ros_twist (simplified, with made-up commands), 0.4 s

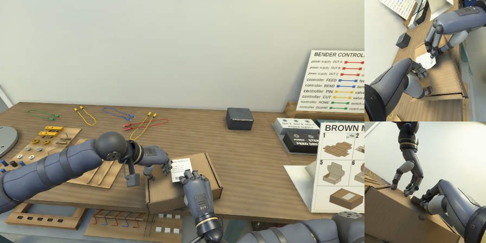R 449 -10 978, 81 24 -53, 51 13 85, 0, tips 16 42 123, 22 51 126, 5 51 124, -12 47 119, -28 48 109. L 476 74 969, 6 1 -100, -50 87 -2, 31, tips 14 -23 124, 21 -69 125, 4 -69 125, -12 -70 122, -27 -72 109. Base. Camera 135 -1 1458, 79 -1 -61, -1 -100 0

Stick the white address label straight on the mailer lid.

right_twist: {linear: {x: 0.023, y: 0.002, z: 0.036}, angular: {x: -0.02, y: -0.01, z: 0.01}}
right_gripper: {position: 0.000}
right_thumb: {thumb_x: 0.000, thumb_y: 0.000, thumb_z: 0.000}
right_index: {index_x: 0.000, index_y: 0.000, index_z: 0.000}
right_middle: {middle_x: 0.000, middle_y: -0.002, middle_z: -0.002}
right_ring: {ring_x: 0.000, ring_y: 0.000, ring_z: 0.000}
right_little: {little_x: 0.000, little_y: 0.000, little_z: 0.000}
left_twist: {linear: {x: -0.001, y: 0.001, z: -0.003}, angular: {x: 0.00, y: 0.00, z: 0.00}}
left_gripper: {position: 0.030}
left_thumb: {thumb_x: 0.000, thumb_y: 0.000, thumb_z: 0.000}
left_index: {index_x: 0.000, index_y: 0.000, index_z: 0.000}
left_middle: {middle_x: 0.000, middle_y: 0.000, middle_z: 0.000}
left_ring: {ring_x: 0.000, ring_y: 0.000, ring_z: 0.000}
left_little: {little_x: 0.000, little_y: 0.000, little_z: 0.000}
cmd_vel: {linear: {x: 0.000, y: 0.000}, angular: {z: 0.000}}
